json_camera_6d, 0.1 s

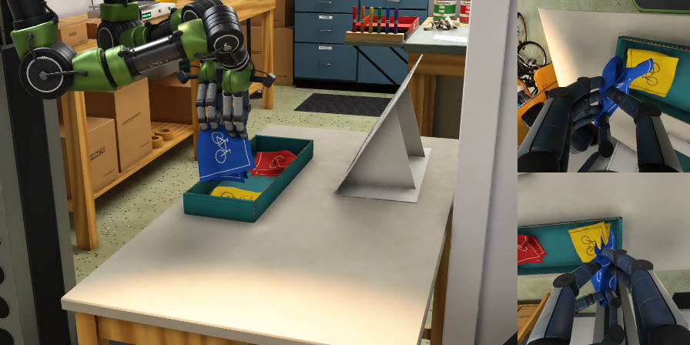R -40 -91 1538, 3 93 36, -33 35 -88, 0, tips 0 -6 147, 12 5 148, -12 8 148. L -102 -101 1562, -3 98 -20, 29 20 94, 0, tips 0 8 143, 12 -7 145, -12 -8 145. Base. Camera 621, -1 -94 -34
{"right": {"position": [-0.040, -0.091, 1.538], "rotation": [0.943, 0.096, -0.317, -0.330, 0.351, -0.876], "gripper": 0.000, "thumb": [0.000, -0.006, 0.147], "index": [0.012, 0.005, 0.148], "middle": [-0.012, 0.008, 0.148]}, "left": {"position": [-0.102, -0.101, 1.562], "rotation": [-0.955, 0.031, 0.294, 0.294, 0.196, 0.936], "gripper": 0.000, "thumb": [0.000, 0.008, 0.143], "index": [0.012, -0.007, 0.145], "middle": [-0.012, -0.008, 0.145]}, "base": [0.000, 0.000, 0.000]}

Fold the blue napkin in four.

{"right": {"position": [-0.039, -0.092, 1.540], "rotation": [0.943, 0.095, -0.318, -0.331, 0.349, -0.877], "gripper": 0.000, "thumb": [0.000, 0.006, 0.141], "index": [0.012, -0.005, 0.144], "middle": [-0.012, -0.002, 0.144]}, "left": {"position": [-0.102, -0.102, 1.564], "rotation": [-0.956, 0.031, 0.293, 0.293, 0.198, 0.935], "gripper": 0.000, "thumb": [0.000, 0.003, 0.141], "index": [0.012, -0.004, 0.144], "middle": [-0.012, -0.003, 0.143]}, "base": [0.000, -0.009, 0.000]}
